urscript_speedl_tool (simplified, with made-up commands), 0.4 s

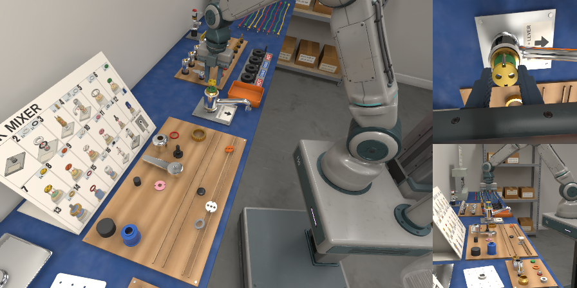R 30 505 752, -2 100 0, 95 1 -32, 32. Camera 641, 6 75 66, 100 -9 0

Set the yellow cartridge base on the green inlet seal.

speedl(in_tool([0.000, -0.003, 0.024, 0.00, 0.00, 0.00]), a=5)
rq_move(196)
